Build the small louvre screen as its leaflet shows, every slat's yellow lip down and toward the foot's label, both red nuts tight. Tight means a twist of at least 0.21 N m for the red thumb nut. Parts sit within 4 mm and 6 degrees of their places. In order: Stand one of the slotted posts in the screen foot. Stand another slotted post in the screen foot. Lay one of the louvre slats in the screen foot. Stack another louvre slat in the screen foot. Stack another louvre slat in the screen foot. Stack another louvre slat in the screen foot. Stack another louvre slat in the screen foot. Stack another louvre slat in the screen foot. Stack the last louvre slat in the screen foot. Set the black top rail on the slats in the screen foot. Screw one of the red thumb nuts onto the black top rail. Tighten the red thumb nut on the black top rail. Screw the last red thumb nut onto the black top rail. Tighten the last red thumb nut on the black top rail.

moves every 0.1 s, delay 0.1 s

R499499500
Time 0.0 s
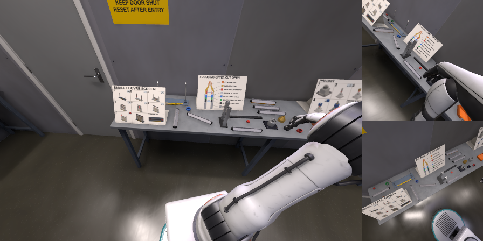C545 R654635355501600500481500598136t521485675i530648677m506649678r482650673l460647646e573546284 E489545

B503500499
B510502496
B519504493
B529505490
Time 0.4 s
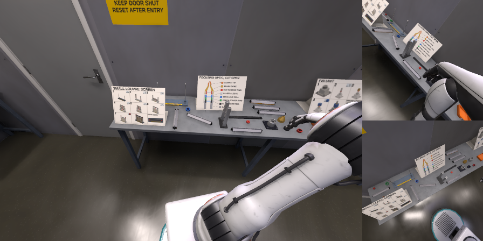C545 R654635356501600501481499598136t521484675i530648677m506649678r482650673l460647646e572546285 E489545

B537506487
B545508483
B551509481
B557510479
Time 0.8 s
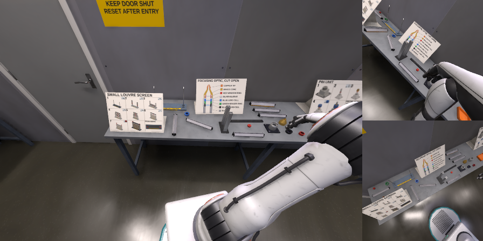C545 R654635356501600501481499598136t521484675i530648677m506649678r482650673l460647646e573546282 E489545

B562510477
B565510476
B566511476
B566511476
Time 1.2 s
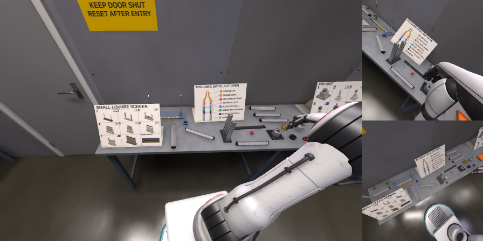C545 R654635355501600501481500598136t521484675i530648677m506649678r482650673l460647646e574546281 E489545

B565511476
B563510477
B557509479
B551509481
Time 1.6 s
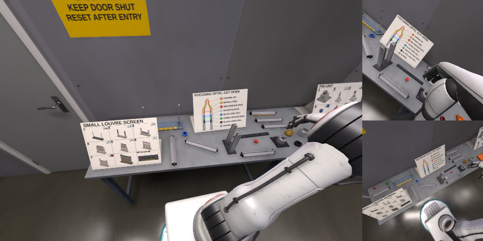C545 R654635355501600500481500598136t521484675i530648677m506649678r482650673l460647646e573546284 E489545

B545508483
B539507485
B530505489
B520503493
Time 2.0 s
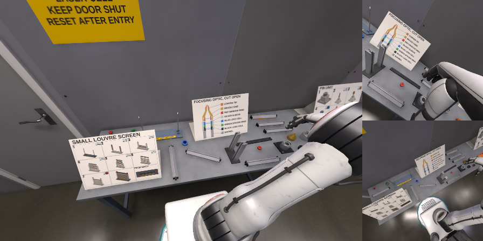C545 R654635355501600500481500598136t521484675i530648677m506649678r482650673l460647646e573546282 E489545

B511502496
hold
hold
hold
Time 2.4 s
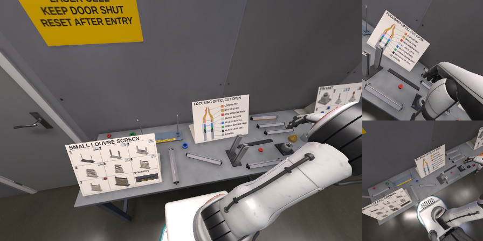C545 R654635355501600500481500598136t521484675i530648677m506649678r482650673l460647646e573546284 E489545

hold
hold
E491503
E468510
E439519
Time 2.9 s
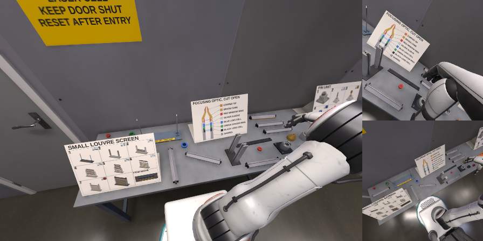C546 R649635362501600500477500597136t521484675i530648677m506649678r482650673l460647646e570546287 E487546

E419525
E420524
E443517
hold
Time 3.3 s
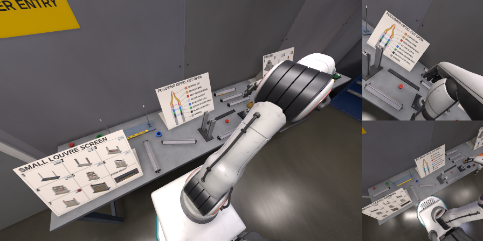C551 R599633404501600501447500585136t521484675i530648677m506649678r482650673l460647646e548544308 E468551

hold
hold
hold
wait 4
Ri501500500m501500500r500478502l501493503
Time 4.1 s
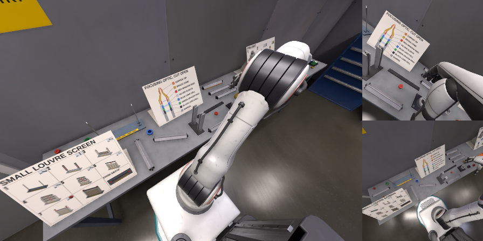C552 R592633408500600501444500583136t521484675i530648677m506649678r482650673l460647646e545544310 E466552

Ri503500500m502500500r501439488l503462509
Ri503500500m503500500r503414448l509420487
Rr503438426l509420447
Rr502476446l505456436
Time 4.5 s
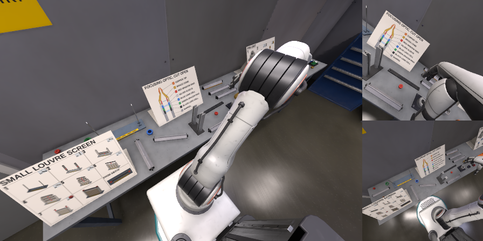C552 R592633408500600501444500583136t521484675i533648677m508649678r484566637l467578644e545544310 E466552

Rr501497479l501492461
Rl501501488
Rt500501500i501496501m500498500r500501494l501502493
R497499499t500507501i501490501m500493500
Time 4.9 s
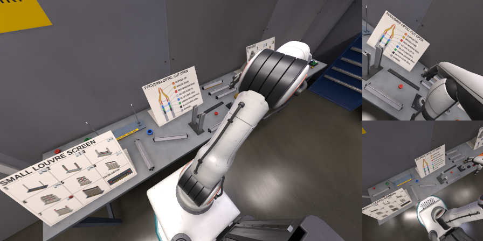C552 R592633408500600501444500583136t521484675i533648677m509649678r486556600l470554589e545544310 E466552

R495499497t500512501i500486501m500488500r500501496
R491499495t500515501i500489500m500488500
R486499494t500513500i500489500m500488500
R482498492t500512500i500490500m500488500
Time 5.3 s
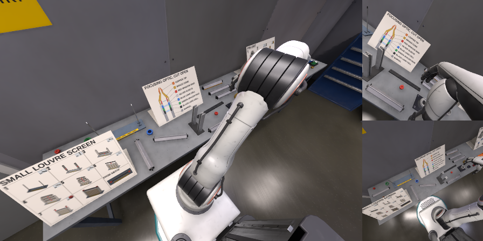C552 R588633406500600501444500583109t522502677i534630678m509634678r486557594l470556584e543542308 E466552

R479499489t500513500i500489500m500488500
R477500487t500513500i500490500m500488500
R475500486t500511500i500489500m500488500
R475500487t500510500i500489500m500488500
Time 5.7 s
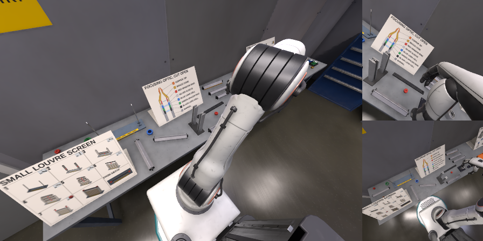C552 R580633402501600501444500583082t522516677i534618678m509619678r486557594l470556584e538539304 E466552

R475500488t500509500i500488500m500488500
R475500488t500509500i500488500m500488500
R474500488t500509500i500494500m500490500
R474501489t500508500i500495500m500495500
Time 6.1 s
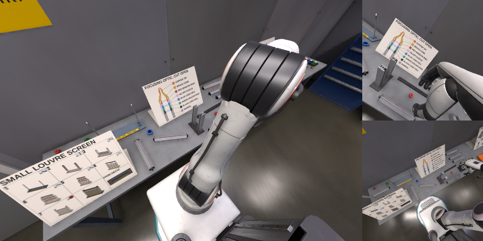C552 R568633396501600501444500583052t522529677i534602678m509602678r486557594l470556584e529534296 E466552

R474501489t500503500m500497500
R474500487t500499500m500499500
R473499486t500504499i500497499m500497499r500500498l500500499
R474498486t500502500i500500499m501500500r500500499l500499500
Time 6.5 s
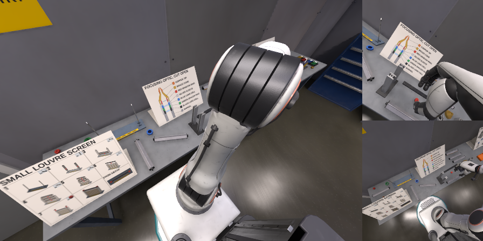C552 R556634391501600501444500583045t522532676i534598678m509599678r486557594l470556584e522532288 E466552

R475498487i500501500l500500501
R475498487m500501500
R475499487
R475500488
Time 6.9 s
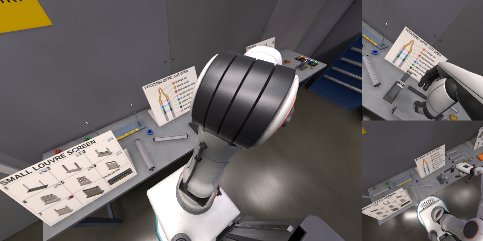C552 R545633385501600501444500583044t522534677i534599678m509599678r486557593l470556585e515531280 E466552

R475500488
R476500489
R477500490
R479500491
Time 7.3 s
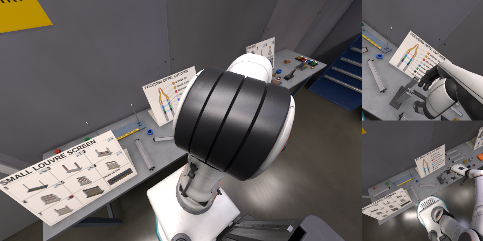C552 R536634381501600501444500583044t522534677i534599678m509599677r486557593l470556585e511532273 E466552

R483500492500500500500
R488500495
R493500497
hold
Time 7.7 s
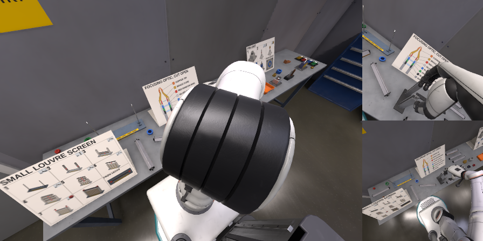C552 R529634378501600501444500583044t522534677i534599678m509599677r486557593l470556585e509532267 E466552

R499500499
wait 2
R500500502t500502500i500498500m500499500
R499501503t500505500i500495500m500496500
R498502505t500505500i500495500
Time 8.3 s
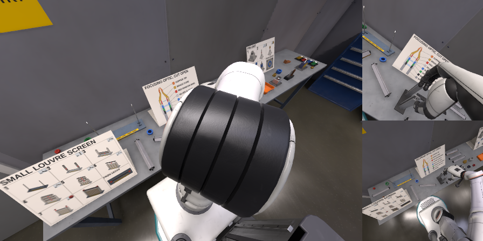C552 R529634378501600501444500583042t522535677i534598678m509598677r486557593l470556585e509532267 E466552

R497502507t500504500i500496500m500496500
R495502510t500503499m500499500l501500499
R492503512t500509498i499495499m500496499r500501497l501500497
R492504513t500501500i500499500m500499500r500501500l501500500
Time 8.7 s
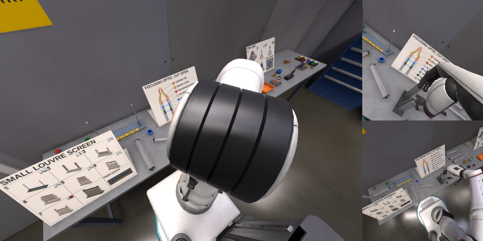C552 R527635382501600500444500583032t522541676i534593678m509594677r486557593l470556584e511532270 E466552

R493504513t500504499i500497499m500498499r500500499l500500499
R493503513501501501500t499495501i501502500m500501501r500500502l500500501
R493503513
R493503513
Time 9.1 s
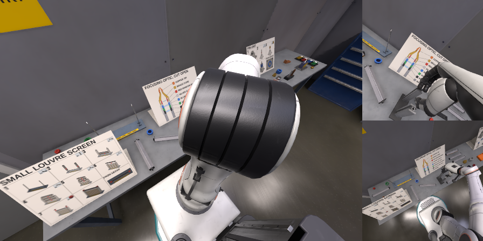C552 R524637388501600500445500583029t521542676i534591677m509593677r486557593l470556584e513531275 E466552

R494504512
R495506510500500500500
R497507508
R498510504
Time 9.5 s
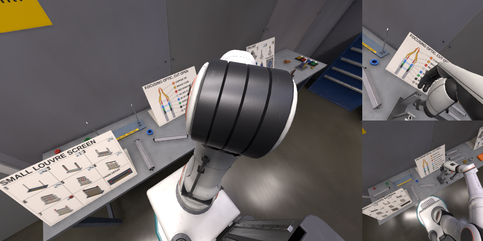C552 R522639393501600500445501583032t521540676i534593678m509593678r486557594l470556584e515531280 E466552

R498512501
R499514500
R499513500
R500511499
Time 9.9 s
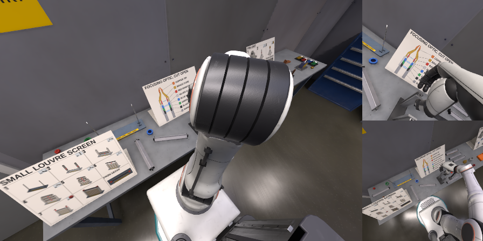C552 R521644394500600500445500583032t521540676i534593678m509593678r486557594l470556584e516531283 E466552

R500509499
R501506500
R500503500
R500501500
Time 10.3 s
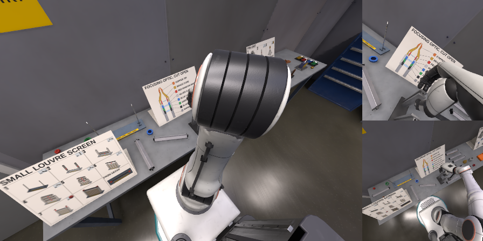C552 R521649394500600500445500583032t521540676i534593678m509593678r486557594l470556584e517532285 E466552

hold
hold
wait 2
R501500498t500505500i500496500m500495500
hold
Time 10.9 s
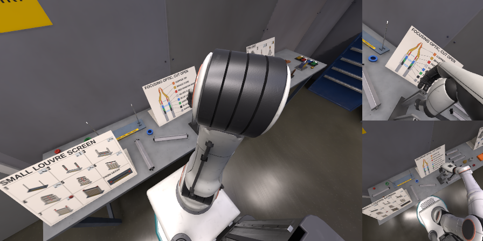C552 R521649394500600500445500583030t521541676i534592678m509592678r486557594l470556584e517532285 E466552

Rt500505500i500496500m500495500
R500499499t500504500i500496500m500495500
Rt500503500i500496500m500495500
Rt500504500i500496500m500495500
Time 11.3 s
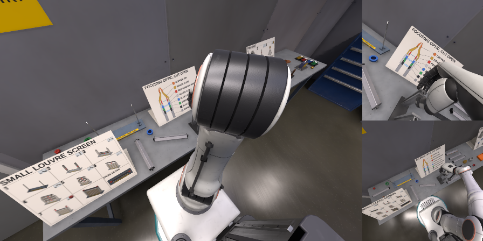C552 R521649393500600500445500583019t521546676i534587678m509586678r486557594l470556584e517532285 E466552

Rt500499500i500496500m500500499
Rt500501499i499500500m500498499
Rt501509497i499498499m500495498r500500498l500500499
Rt502517495i499495498m500492497r500500496l501500496
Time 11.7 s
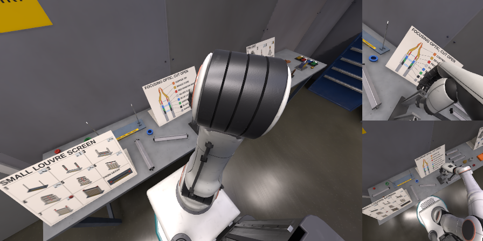C552 R521649393500600500445500583017t521546676i534585678m509584678r486557593l470556584e516532284 E466552

Rt502521494i499491497m499490496r500500496
Rr500500496l501501496
Rt501518494r500500496l501501496
Rr500501496
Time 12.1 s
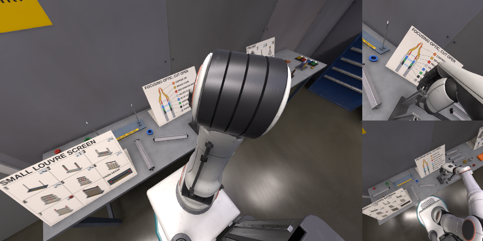C552 R521649393500600500445500583015t522548676i534585678m509584678r486557587l470557579e516532285 E466552

R500499500r500501496l500501497
R500497500r499501496l500501497
R500493500
R500489500r499501497l500501497
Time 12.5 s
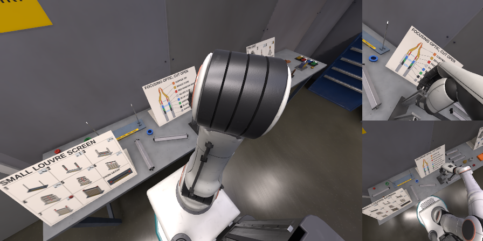C552 R521648393500600500445500583015t522548676i534585678m509584678r486558583l470558575e516532284 E466552

R500486500
R500482500
R500480499r500502499l500501499
R499480499
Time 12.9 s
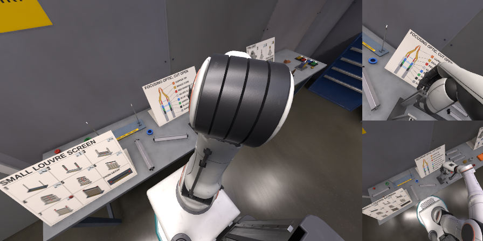C552 R521642394500600501445500583015t522548676i534585678m509584678r486559581l469559573e515531281 E466552

R500480499
R501479499t501518495i498491497r500502499
R501479499
R500479500
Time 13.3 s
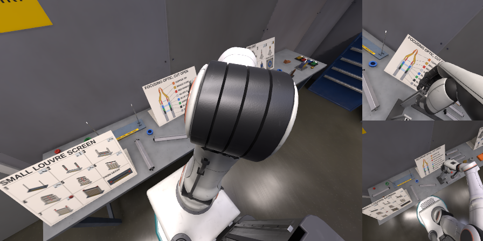C552 R522633393500600501445500583015t521548676i534585678m508584678r486561580l469560572e514531277 E466552

R499479500
R500480500
R501480500
R501481500
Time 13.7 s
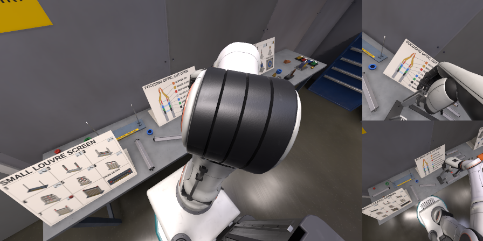C552 R522623393500600501445500583015t521548676i533585678m508584678r486561579l469560572e513532274 E466552

R500483500
R499486500
R499490499
R500493499
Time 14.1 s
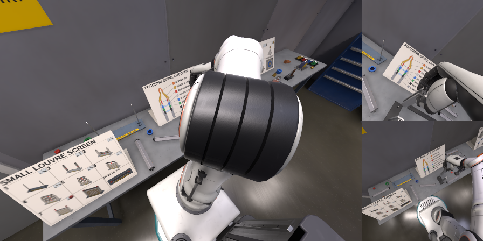C552 R522617393500600500445500583015t521548676i533585678m508584678r486561579l469560572e512532272 E466552

R500496500
hold
hold
hold
R497497498
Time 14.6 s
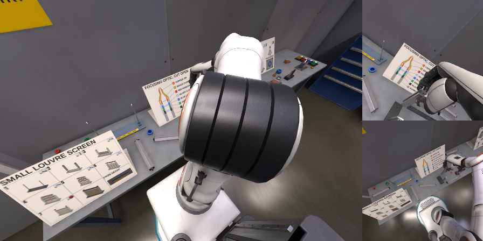C552 R522617393500600500445500583015t521548676i533585678m508584678r486561579l469560572e512532272 E466552

R493496497
R487496496
R481496495
R474494494
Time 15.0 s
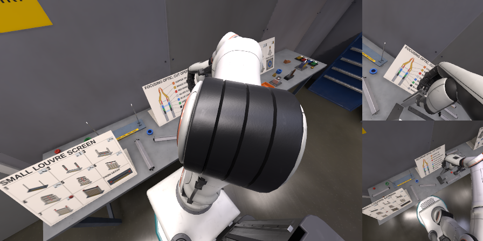C552 R517616392501600500445500583015t521548676i533585678m508584678r486561579l469560572e512532270 E466552

R468491493t500517494m500490495
R465489491
R465488490
R466489490
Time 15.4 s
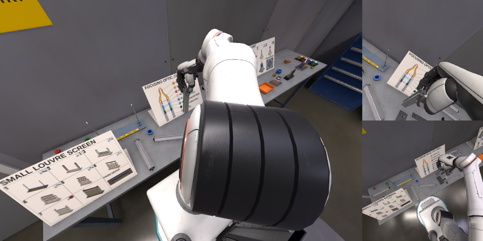C552 R503612389501600500445500583015t521548676i533584678m509584678r486561579l469560572e512533263 E466552

R467491490
R467491491
R467489491
R466489491
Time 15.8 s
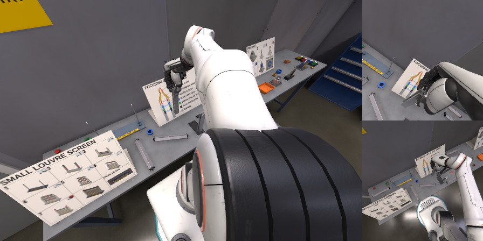C552 R489608385501600500445500584015t521548676i533584678m509584678r486561579l469560572e515534257 E466552

R466490490
R466489490
R467489490
R467490490
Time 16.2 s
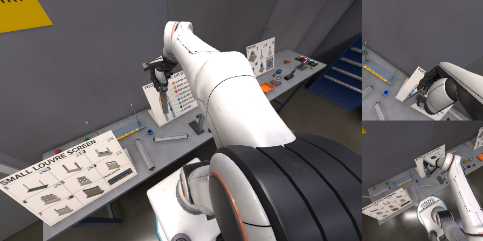C552 R472603380501600501445500584015t521548676i533584678m509584678r486561579l469560572e521535255 E466552

R466490490
R465490490
R465490490
R465490490
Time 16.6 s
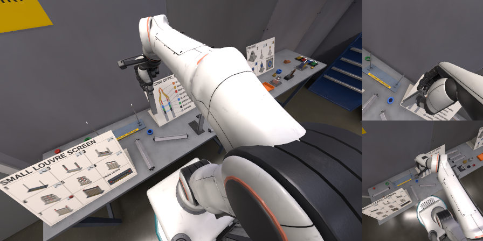C552 R456599376501600501445500584015t521548676i533584678m509584678r486561579l469560572e525534258 E466552

R465490490
R465491490
R464491490
R465492491
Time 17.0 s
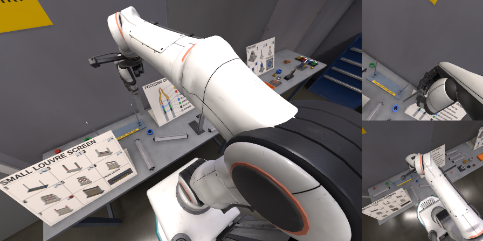C552 R440595371501600501445500584015t521548676i533584678m509584678r486561579l469560572e526533264 E466552

R466492491
R466491492
R466490492
R466490492
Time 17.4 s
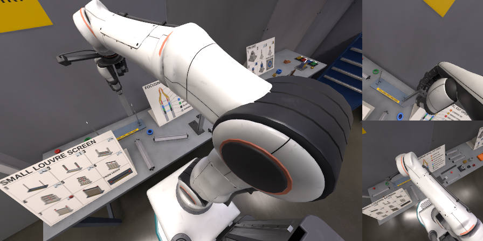C552 R425592367501600501445500584015t521548676i533584678m509584678r486561579l469560572e522532271 E466552

R468490492
R468490491
R469490491
R474492493
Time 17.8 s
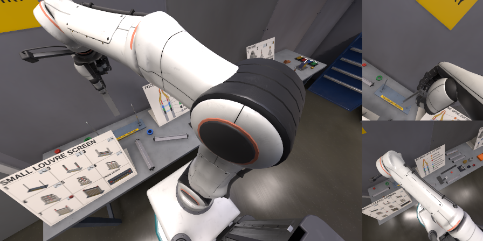C552 R412588364501600500445500584015t521548676i533584678m509584678r486561579l469560572e518531276 E466552

R480494494
R488495496
R494496497
R498498499
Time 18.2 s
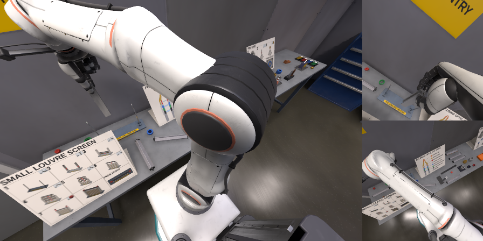C552 R403586362501600501445500584015t521548676i533584678m509584678r486561579l469560572e513531280 E466552

hold
hold
hold
hold
hold
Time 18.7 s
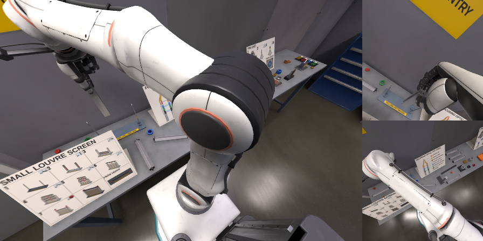C552 R403586362501600500445500583015t521548676i533584678m509584678r486561579l469560572e512531280 E466552

R503497500
hold
hold
hold
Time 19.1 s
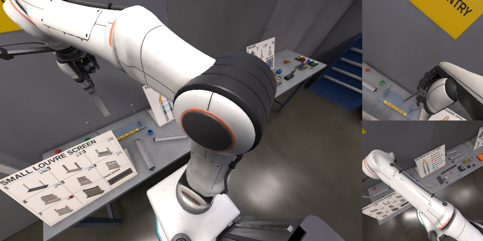C552 R403586362500600500445500583015t521548676i533584678m509584678r486561579l469560572e512531280 E466552

R499498499
R497498499
R493498498
R490498498
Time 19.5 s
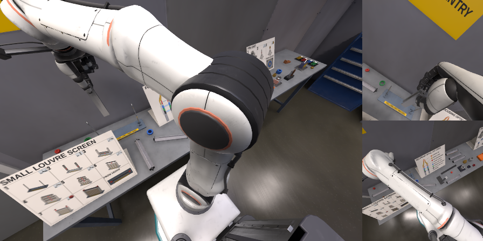C552 R402585362500600500445500583015t521548676i533584678m509584678r486561579l469560572e512531280 E466552

R486497498
R483496498
R481496497
R480496497
